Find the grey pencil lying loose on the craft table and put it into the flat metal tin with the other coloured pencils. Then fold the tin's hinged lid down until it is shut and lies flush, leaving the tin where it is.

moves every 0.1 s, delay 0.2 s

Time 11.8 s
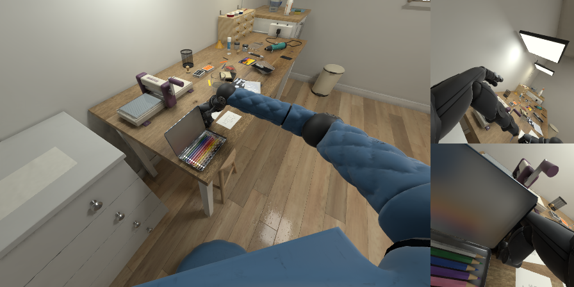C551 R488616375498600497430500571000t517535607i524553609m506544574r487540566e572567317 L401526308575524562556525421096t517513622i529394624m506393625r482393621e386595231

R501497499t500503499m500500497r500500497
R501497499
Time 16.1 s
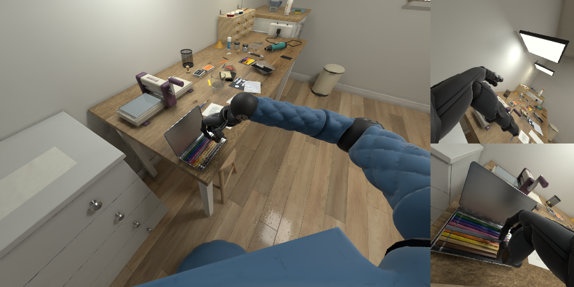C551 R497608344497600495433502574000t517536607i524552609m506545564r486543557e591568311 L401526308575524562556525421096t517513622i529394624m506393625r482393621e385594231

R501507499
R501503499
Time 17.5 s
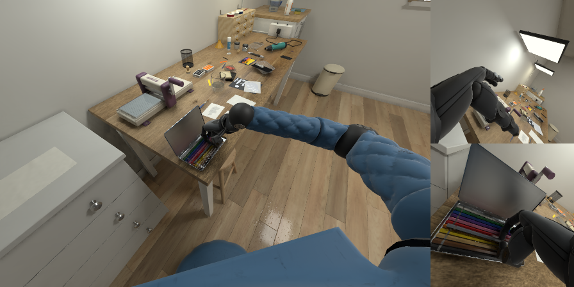C551 R497613344497600495435502576000t517536608i524552609m506545564r486543557e591570310 L401526308575524562556525421096t517513622i529394624m506393625r482393621e385594231

R501497499t500498500i500501500
R501496499t500498500i500502500
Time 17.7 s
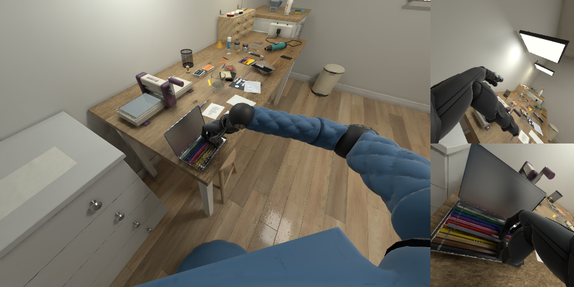C551 R497613344497600495435502576000t517536608i524553610m506545564r486543557e591570310 L401526308575524562556525421096t517513622i529394624m506393625r482393621e385594231

R501493499501500500500t500497500i500503500
R501491498502500498500t500495500i501508500m500499504r500498504
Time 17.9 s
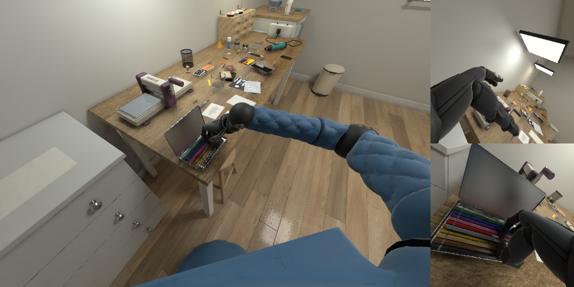C551 R497612344497600495435502576000t517534608i524553609m506545564r486543557e591570310 L401526308575524562556525421096t517513622i529394624m506393625r482393621e385594231

R501492495505499494500t500497500m500500506r500498506
R500494492508498490500t500499500m500500506r500498507e490492507
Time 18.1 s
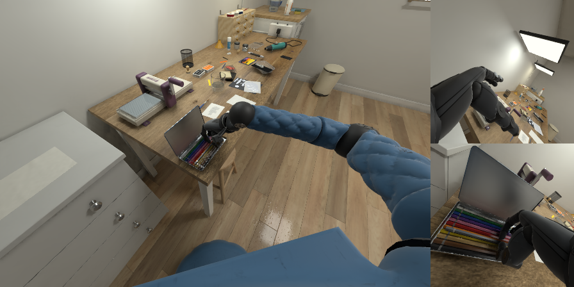C551 R497611344498600496435502576002t517532608i525557609m506545564r486543558e591569311 L401526308575524562556525421096t517513622i529394624m506393625r482393621e385594231

R501497490511497487500t500501500m500500506r500499505
R501498488513496485500m500499505r500499504
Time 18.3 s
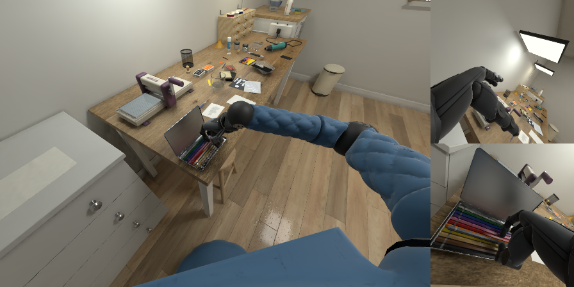C551 R497610342505600502434502575005t517531608i525561609m506545569r487541562e589568312 L401526308575524562556525421096t517513622i529394624m506393625r482393621e385594231

R502499488512496484500m500499504
R501499489511497486500
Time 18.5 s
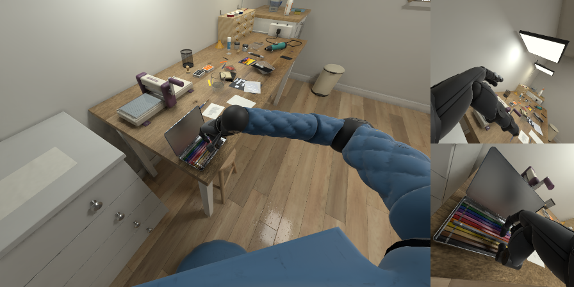C551 R498610340516598512432502574005t517532608i525561609m506544572r487540565e586567314 L401526308575524562556525421096t517513622i529394624m506393625r482393621e386595231

R500502492508498491500
R500505497504499495500
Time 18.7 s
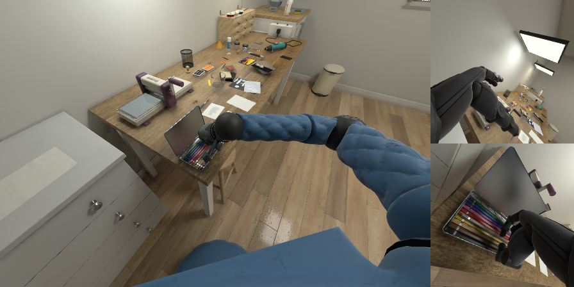C551 R499610338527594521431503572004t517532608i525561609m506544574r487540566e582567315 L401526308575524562556525421096t517513622i529394624m506393625r482393621e386594231

R500506499
R500506499
